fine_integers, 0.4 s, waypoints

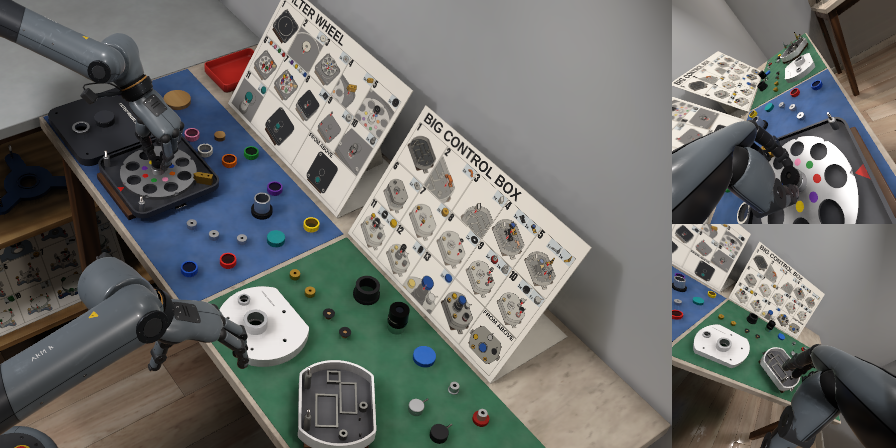R 465 -317 1073, 0 0 -100, 100 0 0, 96, tips 17 -13 122, 29 106 123, 6 107 125, -18 107 121. L 539 278 922, 0 0 -100, -61 79 0, 10, tips 17 -28 123, 25 -64 125, 6 -45 63, -13 -42 57. Base. Camera 291 -1117 2180, 30 64 -71, 93 -35 8
46456,-31739,107319,22211,22214,7,9600,1685,-1262,12196,2906,10597,12349,560,10689,12459,-1797,10679,12108,53856,27812,92178,10156,-29728,-52,1046,1661,-2761,12322,2506,-6424,12506,560,-4491,6340,-1349,-4214,5667,0,0,0

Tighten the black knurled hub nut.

46489,-31764,107349,22213,22223,2,9600,1683,-1259,12197,2905,10594,12351,560,10686,12460,-1797,10676,12109,53905,27367,92178,1116,-31340,-29,0,1776,-3424,12159,2405,-5601,12279,560,-4493,6331,-1333,-4172,5697,-20,0,3
